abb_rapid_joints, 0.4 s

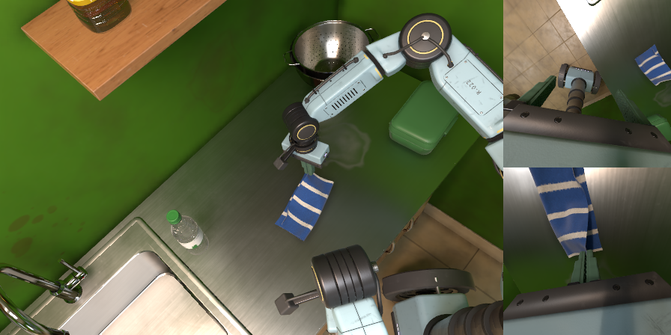R joints -50 127 29 93 119 -66 -36, 442 -399 983, -7 6 -100, 83 -56 -9, 2. L joints 105 9 -76 81 -77 108 -103, 421 -8 1187, 0 0 -100, 0 -100 0, 110. Torso joints 303. Camera 461 116 1910, 13 -50 -86, -99 1 -16
T_ROB_R: MoveAbsJ [-50.4,127.0,28.9,93.2,118.8,-65.8,-36.2], vmax, fine, tool0;
T_ROB_R: g_MoveTo 1.5;
T_ROB_L: MoveAbsJ [105.4,8.6,-75.6,81.3,-76.8,108.3,-103.2], vmax, fine, tool0;
T_ROB_L: g_MoveTo 110.0;
Set_torso [303.4];

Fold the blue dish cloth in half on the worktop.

T_ROB_R: MoveAbsJ [-60.4,128.7,31.7,82.2,123.3,-66.8,-46.5], vmax, fine, tool0;
T_ROB_R: g_MoveTo 0.0;
